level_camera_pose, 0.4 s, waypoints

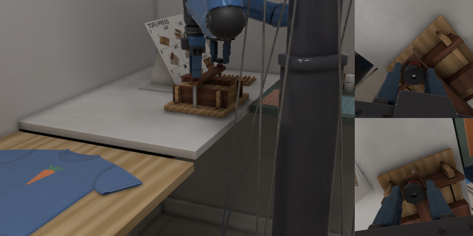R 151 362 1762, 0 100 0, 79 0 -61, 42. L 53 362 1560, -1 100 0, -14 0 99, 42. Base. Camera 506, 0 32 95, 100 1 0
R538591691500600500579500439042 L513591640499600500486500599042 B500500500

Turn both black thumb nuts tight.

R538591690500600500597500525042 L513591640500600500414500550042
